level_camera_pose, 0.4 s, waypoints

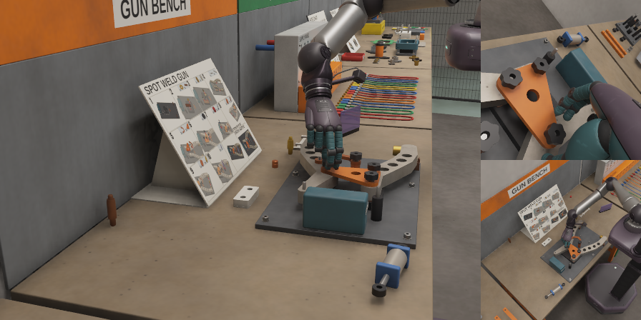R 193 396 1169, 0 100 0, 9 0 -100, 53, tips 15 12 125, 24 79 125, 6 80 126, -10 41 66, -21 39 60. Base. Camera 487, 0 32 95, 100 1 0
R548599542500600500509500400053t500500500i500500500m500500500r500500500l500500500 B500500500

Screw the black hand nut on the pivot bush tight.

R548600542500600500540500408039t500508500i500494500m500494499r500500499l499500500
